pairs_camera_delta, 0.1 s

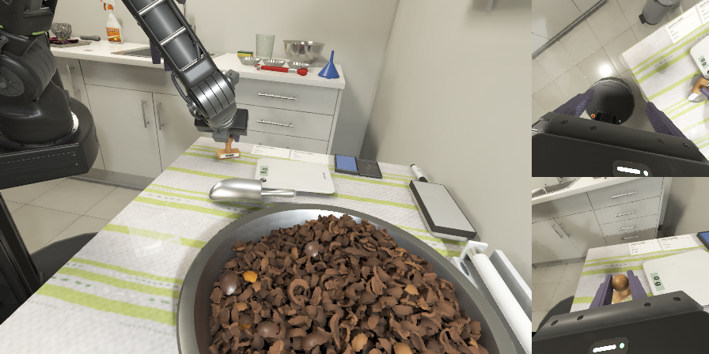R -97 -108 748, -1 14 99, 100 9 0, 30. L -310 -342 854, -7 86 50, 56 45 -69, 110. Camera 1177, 7 -86 -50

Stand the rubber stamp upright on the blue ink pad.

R: position x=+36 y=-4 z=+12 rotation rx=-0.5 ry=+8.3 rz=+4.5 grip=-2 | L: position x=+0 y=+0 z=+0 rotation rx=+0.0 ry=+0.0 rz=-0.1
